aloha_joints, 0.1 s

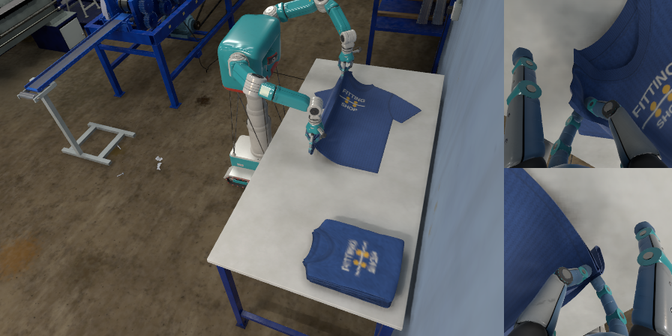R joints 98 74 -112 74 -65 70 12, 523 -485 115, 1 0 -100, -100 3 -1, 3, tips 0 -3 123, 76 0 122, 0 13 122, -75 0 122. L joints 106 38 -107 77 -63 68 49, 536 140 114, -1 1 -100, 100 -2 -1, 1, tips 0 3 123, 84 0 118, 0 -12 123, -76 0 121. Torso joints 398. Base. Camera 862 -1801 1425, -32 60 -74, 92 37 -11
[1.855, 0.660, -1.870, 1.341, -1.107, 1.193, 0.863, 0.01, 0.000, 0.003, 0.123, 0.084, 0.000, 0.118, 0.000, -0.012, 0.123, -0.076, 0.000, 0.121, 1.705, 1.297, -1.958, 1.289, -1.126, 1.217, 0.211, 0.02, 0.000, -0.003, 0.123, 0.076, 0.000, 0.122, 0.000, 0.013, 0.122, -0.075, 0.000, 0.122, 0.398, 0.000, 0.000, 0.000]

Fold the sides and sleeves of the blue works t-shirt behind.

[1.873, 0.661, -1.855, 1.314, -1.091, 1.230, 0.844, 0.00, 0.000, -0.014, 0.112, 0.086, 0.000, 0.117, 0.000, 0.012, 0.108, -0.076, 0.000, 0.122, 1.727, 1.292, -1.946, 1.259, -1.119, 1.261, 0.198, 0.00, 0.000, 0.012, 0.113, 0.076, 0.000, 0.122, 0.000, -0.009, 0.109, -0.076, 0.000, 0.122, 0.398, 0.000, 0.000, 0.000]
